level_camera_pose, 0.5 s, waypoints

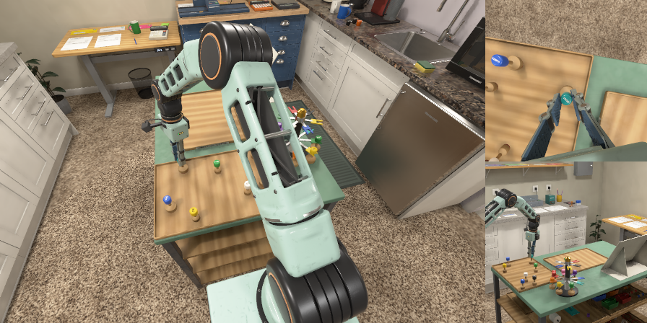R -241 618 535, -8 99 -7, -64 0 77, 25. Base. Head -15 50. Camera 703, 0 77 64, 100 0 0
R440655384492599493436500577025 B500500500 E500500

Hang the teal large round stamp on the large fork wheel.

R441632383492599493436500577021
